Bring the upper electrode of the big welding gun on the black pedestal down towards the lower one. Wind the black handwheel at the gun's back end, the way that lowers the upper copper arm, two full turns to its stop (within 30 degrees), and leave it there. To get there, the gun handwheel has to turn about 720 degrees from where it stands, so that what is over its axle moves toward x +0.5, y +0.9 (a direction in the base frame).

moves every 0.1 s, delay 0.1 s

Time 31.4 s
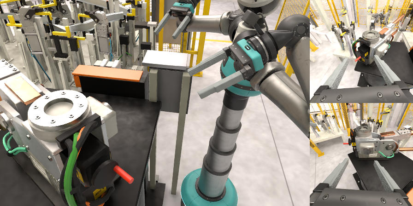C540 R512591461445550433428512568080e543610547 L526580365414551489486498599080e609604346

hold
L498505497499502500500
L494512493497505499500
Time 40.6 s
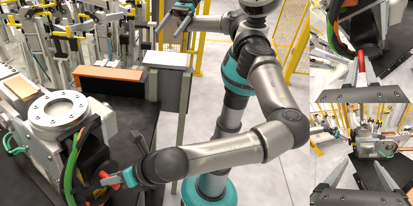C540 R513590462445550433428512568080e543610547 L471643341433568529563532571018e575593341

L491524485
L493526488
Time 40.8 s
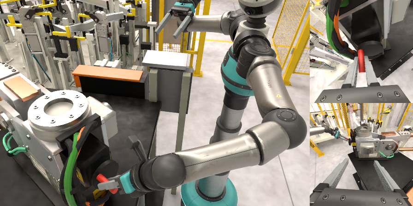C540 R513590462445550433428512568080e543610547 L469645339433568530563531571018e572593341

L495526490
L496529492
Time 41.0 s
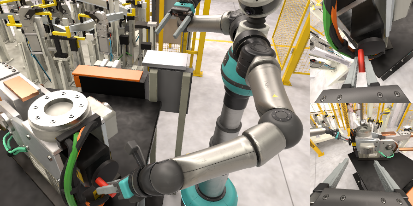C540 R513590462445550433428512568080e543610547 L468649338432567529563532571018e570594341

L498529494
L500529496
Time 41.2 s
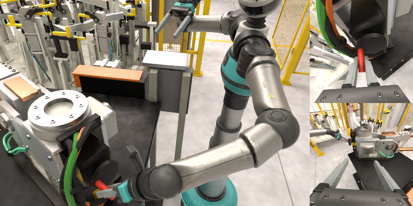C540 R513590462445550433428512568080e543610547 L468652337432567529562533571018e569594341

L502531498
L504530501
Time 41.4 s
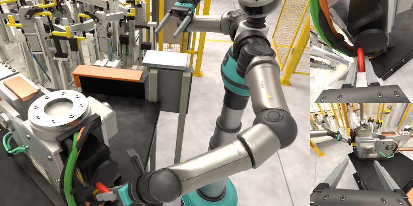C540 R513590462445550433428512568080e543610547 L468655337431567529562533571018e569594341

L506530503
L509528506
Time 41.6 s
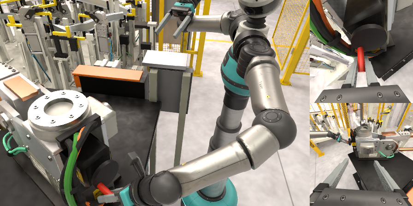C540 R513590462445550433428512568080e543610547 L468658338431567528562534571018e568594342

L511525509
L514521513
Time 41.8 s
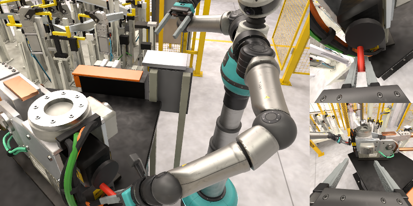C540 R513591462445550433428512568080e543610547 L469662339431567527561534571018e570595341

L516516516
L517508516e517502499
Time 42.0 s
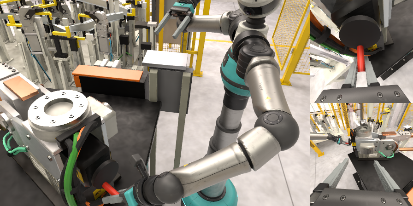C540 R512591462445550433428512568080e543610547 L470663341431567527562534571018e570594341

L518502518
L518495517
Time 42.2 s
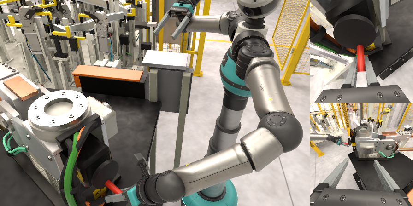C540 R511591461445551434428512568080e543610547 L473665343432568528562532571018e575595341

L516489516
L514486514
